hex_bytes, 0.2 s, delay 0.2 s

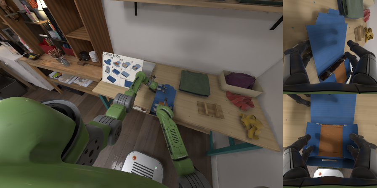R 170 682 381, 16 78 61, 97 0 -26, 101, tips 18 -58 147, 18 58 146, -18 58 146, -18 -57 147. L 181 681 560, 75 66 -2, 57 -67 -48, 90, tips 18 53 147, 18 -53 147, -18 -53 147, -18 53 147. Base. Camera 739, 0 79 61, 100 0 0

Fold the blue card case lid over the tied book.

8017FE7D482B9937BD3438008008008008008008008008008008008007FF8027F780C80A806491800800800800800800800800800800800800800800800
